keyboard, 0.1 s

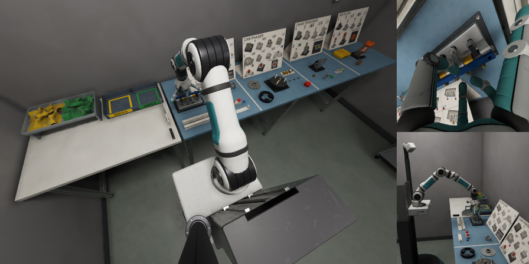R -91 679 700, 4 99 12, -38 -9 92, 30, tips 0 -23 133, 113 -37 129, 14 18 132, -14 19 133, -112 -37 129. Base. Camera 783, 0 87 50, 100 0 0

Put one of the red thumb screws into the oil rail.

> d7 r9 s1
